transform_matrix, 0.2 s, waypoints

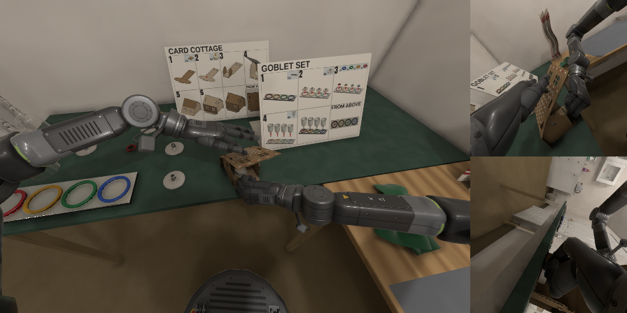R 445 -9 13, 83 39 -40, -42 91 0, 0, tips 22 44 80, 17 48 125, 6 43 74, -10 40 66, -23 39 60. L 447 53 124, -9 -37 -92, -24 91 -34, 12, tips 54 -101 79, 21 -106 124, 4 -151 105, -18 -144 98, -40 -122 87. Base. Head 3 40. Camera 162 4 474, 64 4 -77, 5 -100 -1
right matrix: -0.361 -0.420 0.833 0.445 -0.167 0.907 0.386 -0.009 -0.918 0.000 -0.398 0.013; gripper: 0.000; thumb: 0.022 0.044 0.080; index: 0.017 0.048 0.125; middle: 0.006 0.043 0.074; ring: -0.010 0.040 0.066; little: -0.023 0.039 0.060
left matrix: -0.968 -0.238 -0.085 0.447 -0.190 0.909 -0.371 0.053 0.166 -0.343 -0.925 0.124; gripper: 0.012; thumb: 0.054 -0.101 0.079; index: 0.021 -0.106 0.124; middle: 0.004 -0.151 0.105; ring: -0.018 -0.144 0.098; little: -0.040 -0.122 0.087
base: 0.000 0.000 0.000
head: 0.053 0.699

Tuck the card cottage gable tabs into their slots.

right matrix: -0.368 -0.419 0.830 0.445 -0.169 0.908 0.383 -0.009 -0.914 0.001 -0.405 0.009; thumb: 0.022 0.044 0.081; index: 0.016 0.050 0.125; middle: 0.006 0.043 0.075; ring: -0.009 0.040 0.066; little: -0.022 0.038 0.060
left matrix: -0.971 -0.236 -0.032 0.444 -0.209 0.909 -0.361 0.052 0.114 -0.344 -0.932 0.116; gripper: 0.013; index: 0.021 -0.106 0.125; middle: 0.004 -0.154 0.101; little: -0.039 -0.123 0.085
head: 0.050 0.699
